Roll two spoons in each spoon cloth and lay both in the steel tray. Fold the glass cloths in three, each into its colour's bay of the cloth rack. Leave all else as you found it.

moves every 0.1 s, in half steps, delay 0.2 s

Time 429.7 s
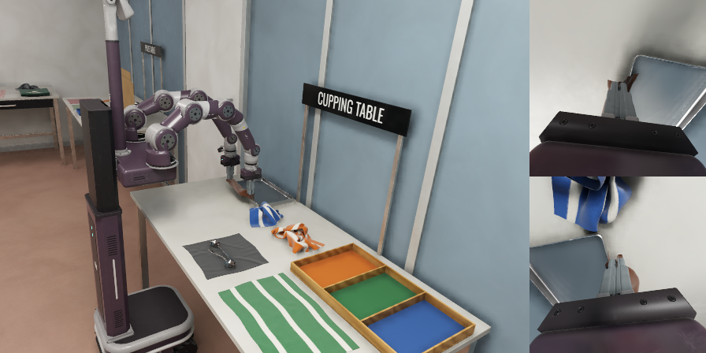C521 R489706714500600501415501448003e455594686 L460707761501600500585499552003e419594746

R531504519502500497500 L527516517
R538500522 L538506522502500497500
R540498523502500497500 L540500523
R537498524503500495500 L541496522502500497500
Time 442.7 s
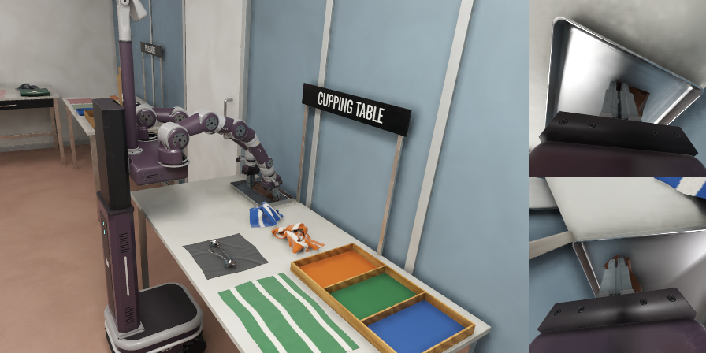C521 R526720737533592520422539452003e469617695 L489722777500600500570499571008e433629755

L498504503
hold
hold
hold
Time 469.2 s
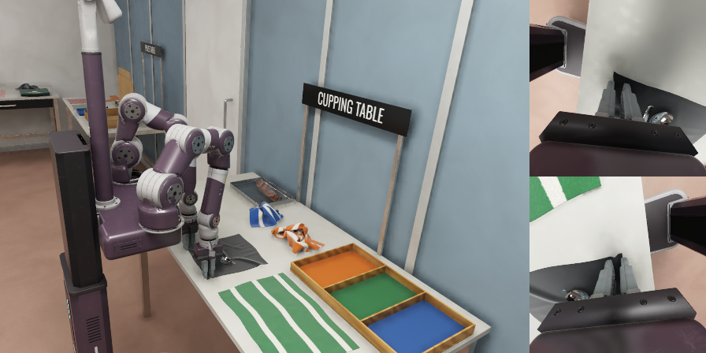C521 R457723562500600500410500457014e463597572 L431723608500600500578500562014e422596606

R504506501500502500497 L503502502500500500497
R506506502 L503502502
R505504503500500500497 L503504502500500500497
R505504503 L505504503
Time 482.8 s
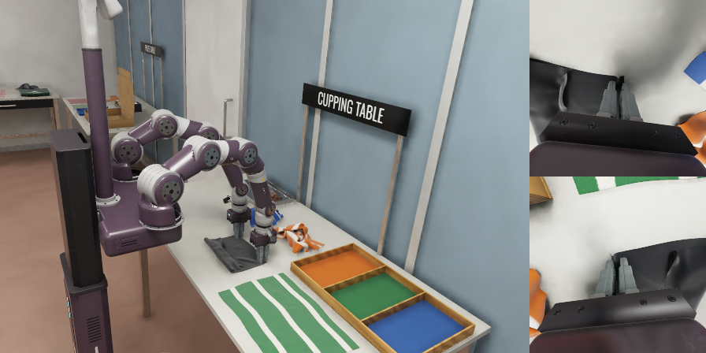C521 R506723591500600500415500447008e482604568 L480723636500600500585500552006e446606623

R492504494500500500497 L492504497500500500497
R492504494 L491504496
R492504494499500502504 L491504496500500500505
hold
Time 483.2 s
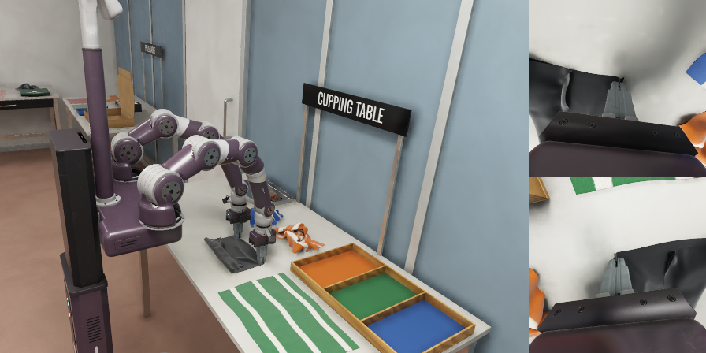C521 R505723591500600500415500447003e482604568 L479723636501600500585499552001e446606623

hold
L497504498499500502495
R496504495500500500500
hold
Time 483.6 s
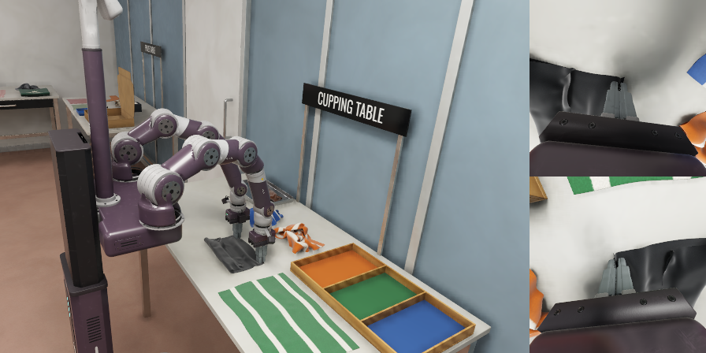C521 R505723591500600500415500447005e482604568 L479723635500600500585500552003e446606622

hold
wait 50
R493496495 L491496496
R490486493 L487486494
R486472493 L486470493
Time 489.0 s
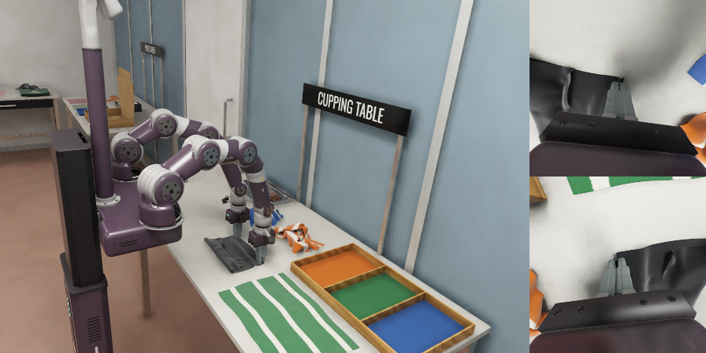C521 R505723590500600500415500447005e482603568 L479723635500600500585500552001e446605622

R481462492500500500495 L482460490
R478462490 L479460488
R477464487500502500500 L475464488
R476466486 L473466486
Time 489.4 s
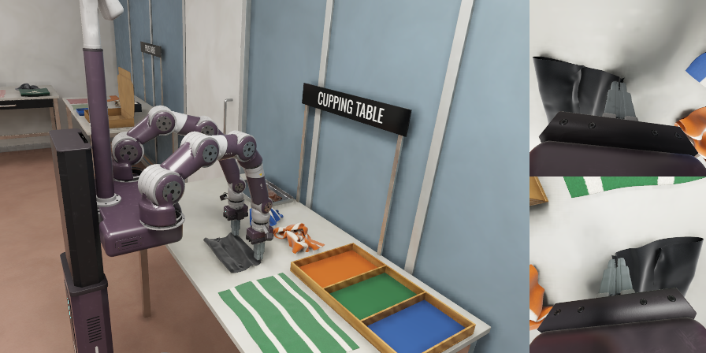C521 R501717589500600500415500447000e479595567 L476716634500600500585500552001e443597621

R474470485 L470470484
R469476481 L467472480
R465478481 L464476478
R463484480 L464482478
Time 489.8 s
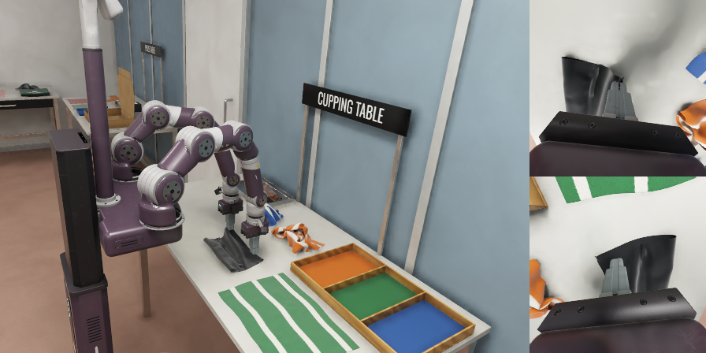C521 R495709585500600501415500447000e476587566 L469709630500600500585500552001e440588619

R463488480499502502500 L460490477
R463496480 L460498477
R463502480 L461504476
R463508480 L463510477
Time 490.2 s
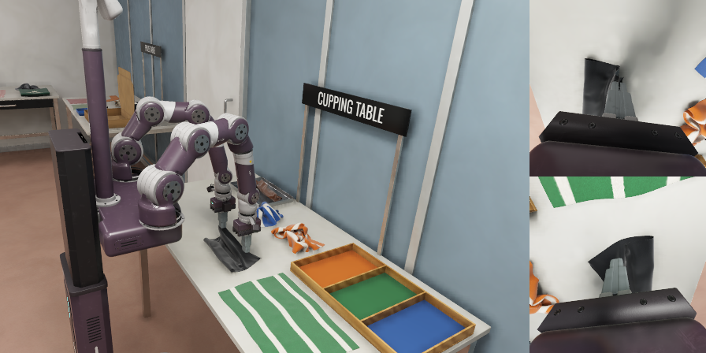C521 R488707581500600500414500448000e473583565 L461706626500600500585500552001e437584617

R464514478 L463516480
R466520479 L463520480
R469524481500502500500 L466522482
R469526481 L468526483
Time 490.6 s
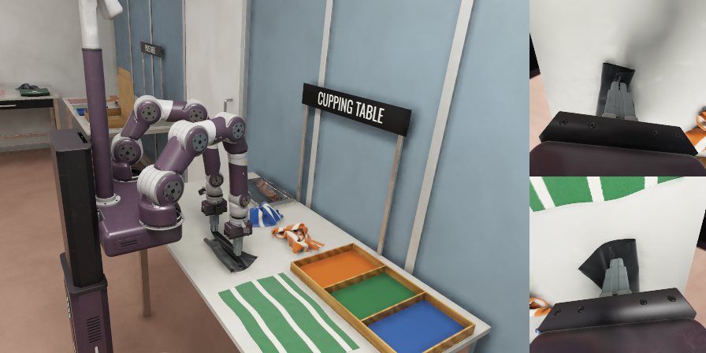C521 R480709577500600500414500448000e471584566 L453709621500600500585500552001e436585615

R471526482e498514506 L470528484e497524493
R476526486 L473524486
R479522488 L477520487
R481518489 L481518489
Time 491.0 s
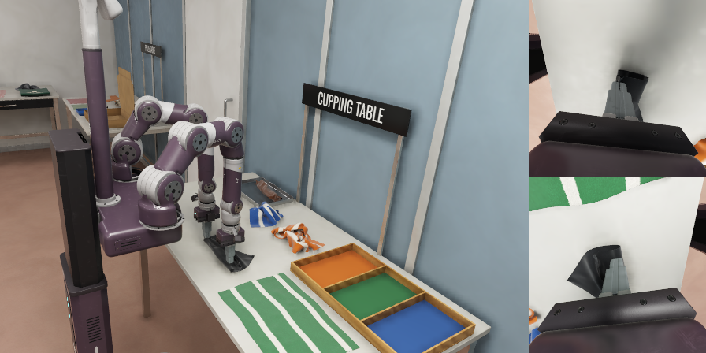C521 R474716573500600500414500449000e470589568 L447715617500600500585500552001e436590614

R485516490500502500500 L484516492e510516500
R488510492 L488512492e513510502
R492506494 L493508495e509508501
L495504497e503504499
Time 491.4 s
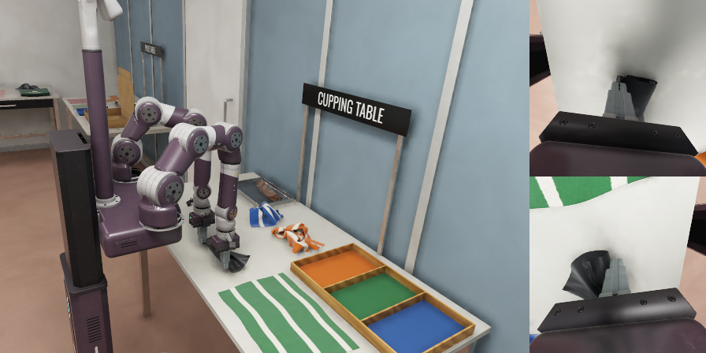C521 R470720571500600500414500450000e469593570 L443720615500600500585500552001e437593613

Le500500500
hold
hold
R499488502500500500514
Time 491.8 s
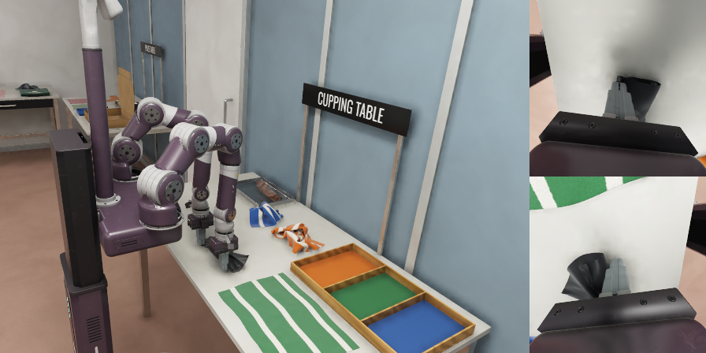C521 R470720571500600500414500450000e469593570 L442720615500600500585500552001e438593613

R501474503500500500515
R506462509
R511458515500496500500
R512470518500484500500
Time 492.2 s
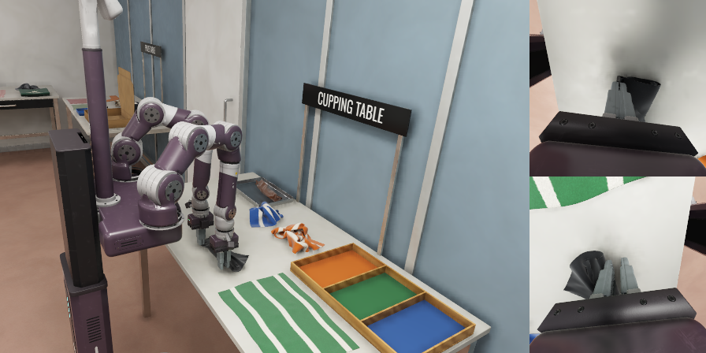C521 R471715572500600500414500450015e468588569 L442720615500600500585500552001e438593613

R514486519500474500503
R516496526500468500500
R517500528500468500500
R520500531500468500500
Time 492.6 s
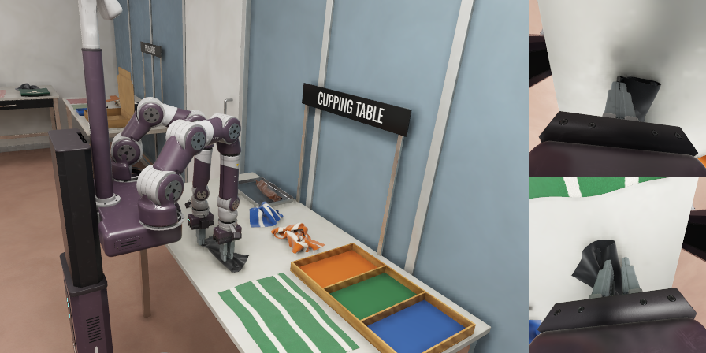C521 R474711576500600500422500438018e468585569 L442720615500600500585500552001e438593613

R520500531500466500504
R520502531500468500500
R520502531502468501500 L498498499
R519500530503468499500
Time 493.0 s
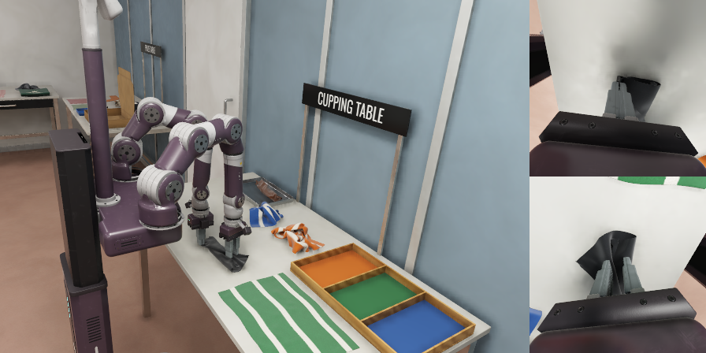C521 R478712583500600499440499420022e469587571 L442720615500600500585500552001e438593613

R518500527501470498500
R518508527500478500500
R521516529500486500505
R521520526
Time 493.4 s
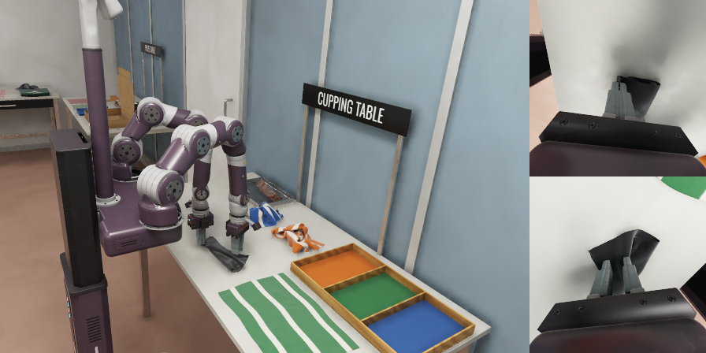C521 R483713590500600500461499408022e470589573 L442720615500600500585500552001e438593613

R515520520501498498497
R510516517
R507512512
hold
